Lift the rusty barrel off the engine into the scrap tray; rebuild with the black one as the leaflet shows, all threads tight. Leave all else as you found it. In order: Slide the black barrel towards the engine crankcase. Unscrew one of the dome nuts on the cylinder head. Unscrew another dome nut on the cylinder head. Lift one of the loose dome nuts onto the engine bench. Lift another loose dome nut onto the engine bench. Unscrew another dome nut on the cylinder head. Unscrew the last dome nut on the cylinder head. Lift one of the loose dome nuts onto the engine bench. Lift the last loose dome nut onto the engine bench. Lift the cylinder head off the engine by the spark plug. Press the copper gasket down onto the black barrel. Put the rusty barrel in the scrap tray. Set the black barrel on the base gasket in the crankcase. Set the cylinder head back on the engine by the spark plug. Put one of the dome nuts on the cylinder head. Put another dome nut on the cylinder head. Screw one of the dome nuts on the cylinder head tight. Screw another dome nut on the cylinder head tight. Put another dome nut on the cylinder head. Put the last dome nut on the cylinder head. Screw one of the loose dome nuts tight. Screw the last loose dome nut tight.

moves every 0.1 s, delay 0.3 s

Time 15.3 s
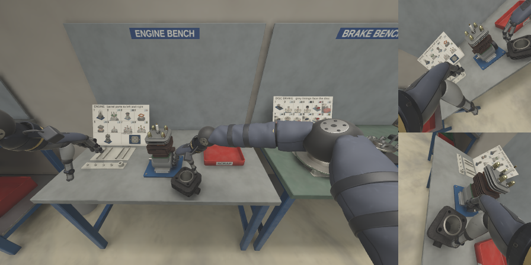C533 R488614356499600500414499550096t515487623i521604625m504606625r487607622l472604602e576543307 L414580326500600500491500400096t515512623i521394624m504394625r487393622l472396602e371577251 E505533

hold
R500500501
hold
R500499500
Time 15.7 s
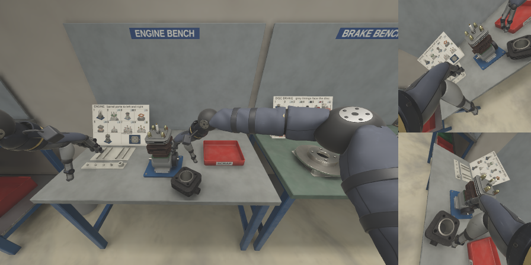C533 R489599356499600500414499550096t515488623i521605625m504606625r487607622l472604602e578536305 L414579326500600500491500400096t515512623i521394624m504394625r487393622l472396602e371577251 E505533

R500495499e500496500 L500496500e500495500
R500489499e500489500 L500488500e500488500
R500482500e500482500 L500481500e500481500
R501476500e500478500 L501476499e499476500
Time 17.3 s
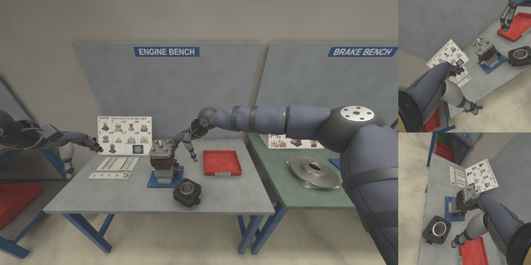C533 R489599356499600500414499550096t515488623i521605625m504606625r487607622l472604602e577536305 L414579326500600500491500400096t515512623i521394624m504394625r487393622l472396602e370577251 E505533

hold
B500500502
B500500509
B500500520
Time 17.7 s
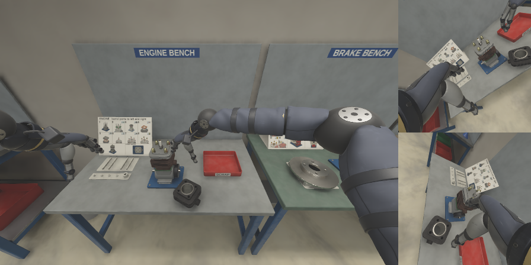C533 R488600356499600500414500550096t515488623i521605625m504606625r487607622l472604602e577536305 L414580326500600500491500400096t515512623i521394624m504394625r487393622l472396602e371577251 E505533

L499500499 B500500532
R498499499 B500500542
L498500499 B500500551
R498500499 B500500560
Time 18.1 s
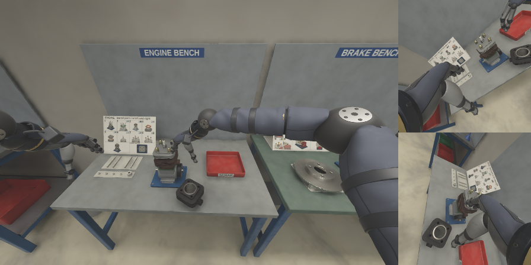C533 R488600356499600500414499550096t515488623i521605625m504606625r487607622l472604602e578536304 L414580326499600500491500400096t515512623i521394624m504394625r487393622l472396602e371577252 E505533

L500499499 B500500567
B500500571
L499500499 B500500574
B500500576
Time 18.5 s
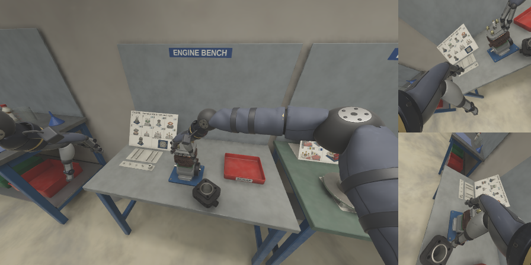C533 R488600356499600500414499550096t515488623i521605625m504606625r487607622l472604602e577536305 L414580326500600500491500400096t515512623i521394624m504394625r487393622l472396602e371578251 E505533

R500499499 L500499499 B500500577
B500500575
B500500570
B500500564
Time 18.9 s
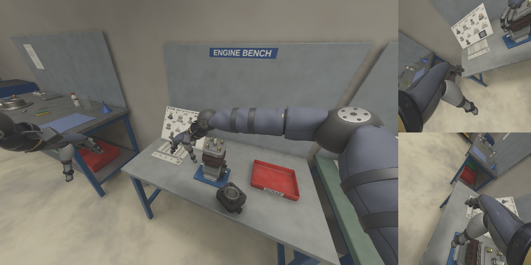C533 R488600356499600500414500550096t515488623i521605625m504606625r487607622l472604602e580536303 L414580326500600500491500400096t515512623i521394624m504394625r487393622l472396602e372578255 E505533

B500500557
B500500549
L502500501 B500500540
R502500500 B500500529
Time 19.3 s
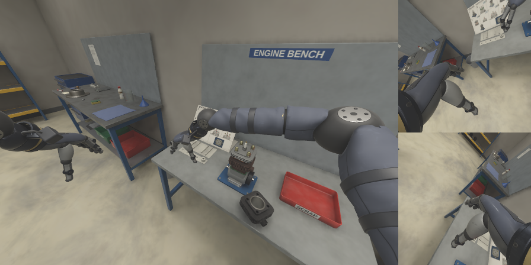C533 R488600356500600500414500550096t515488623i521605625m504606625r487607622l472604602e579536303 L414580326500600500491500400096t515512623i521394624m504394625r487393622l472396602e372578254 E505533

B500500517
R503500501 L502499501
B507500501
B519500499
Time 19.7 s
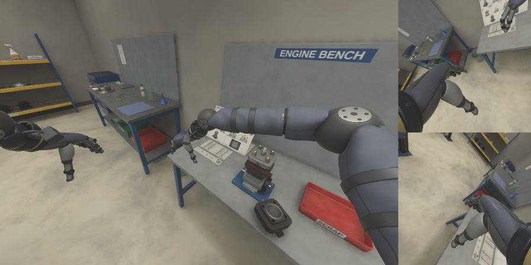C533 R488600356500600500414500550096t515488623i521605625m504606625r487607622l472604602e578536304 L414580326500600500491500400096t515512623i521394624m504394625r487393622l472396602e371578252 E505533

B531500499
B541500499
B550500500
B557500500
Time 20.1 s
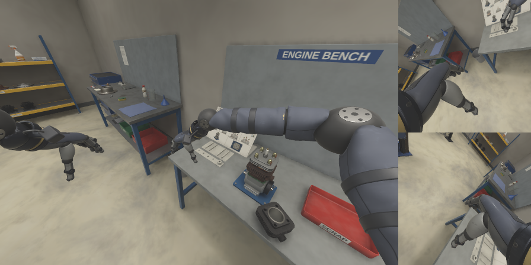C533 R488599356499600501414499550096t515488623i521605625m504606625r487607622l472604602e577536305 L414579327500600501491501400096t515512623i521394624m504394625r487393622l472396602e370577251 E505533

L501500500 B562500500
B563500500
B562500500
B559500500
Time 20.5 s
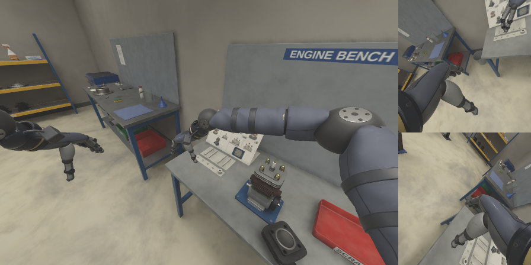C533 R489600356499600500414499550096t515488623i521605625m504606625r487607622l472604602e577536302 L414580326500600500491500400096t515512623i521394624m504394625r487393622l472396602e370577248 E505533

B554500500
B546500500
B536500500
B525500500
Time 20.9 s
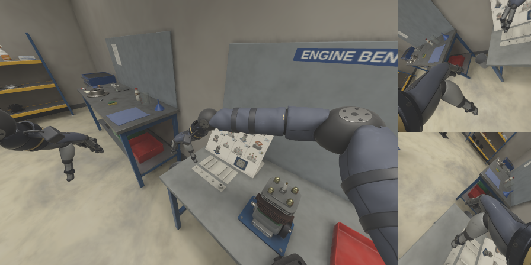C533 R489600356499600500414500550096t515488623i521605625m504606625r487607622l472604602e577536301 L414580326500600500491500400096t515512623i521394624m504394625r487393622l472396602e370577247 E505533

B513500500
B503500497
B499500488
B499500475
